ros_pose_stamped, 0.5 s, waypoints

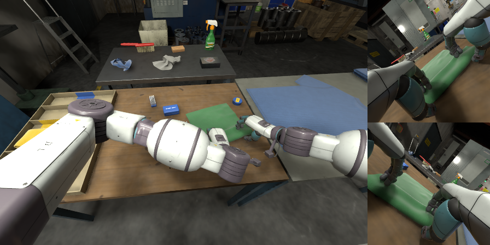R 582 -349 834, 32 6 -94, 89 33 32, 42, tips 21 27 153, 30 89 155, 6 89 154. L 525 -178 831, 25 4 -97, -97 2 -25, 41, tips 21 -27 153, 30 -88 154, 6 -89 155. Base. Head -6 50. Camera 206 -8 1406, 63 -6 -77, -10 -100 0
right_pose: {position: {x: 0.5823, y: -0.3486, z: 0.8338}, orientation: {x: 0.567, y: 0.806, z: 0.118, w: 0.119}}
right_gripper: {position: 0.0415}
right_thumb: {thumb_x: 0.0211, thumb_y: 0.0270, thumb_z: 0.1531}
right_index: {index_x: 0.0300, index_y: 0.0888, index_z: 0.1545}
right_middle: {middle_x: 0.0057, middle_y: 0.0891, middle_z: 0.1543}
left_pose: {position: {x: 0.5253, y: -0.1784, z: 0.8307}, orientation: {x: -0.697, y: 0.705, z: -0.074, w: 0.107}}
left_gripper: {position: 0.0407}
left_thumb: {thumb_x: 0.0212, thumb_y: -0.0273, thumb_z: 0.1528}
left_index: {index_x: 0.0301, index_y: -0.0883, index_z: 0.1545}
left_middle: {middle_x: 0.0057, middle_y: -0.0886, middle_z: 0.1546}
base: {forward: 0.0000, left: 0.0000, turn_left: 0.000}
head: {pan: -0.099, tilt: 0.881}

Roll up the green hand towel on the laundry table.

right_pose: {position: {x: 0.5847, y: -0.3477, z: 0.8316}, orientation: {x: 0.570, y: 0.803, z: 0.119, w: 0.123}}
right_gripper: {position: 0.0374}
right_thumb: {thumb_x: 0.0216, thumb_y: 0.0294, thumb_z: 0.1531}
right_index: {index_x: 0.0300, index_y: 0.0868, index_z: 0.1545}
right_middle: {middle_x: 0.0057, middle_y: 0.0864, middle_z: 0.1543}
left_pose: {position: {x: 0.5291, y: -0.1777, z: 0.8309}, orientation: {x: -0.697, y: 0.705, z: -0.076, w: 0.108}}
left_gripper: {position: 0.0359}
left_thumb: {thumb_x: 0.0216, thumb_y: -0.0303, thumb_z: 0.1528}
left_index: {index_x: 0.0301, index_y: -0.0857, index_z: 0.1545}
left_middle: {middle_x: 0.0057, middle_y: -0.0849, middle_z: 0.1546}
base: {forward: -0.0001, left: 0.0000, turn_left: 0.000}
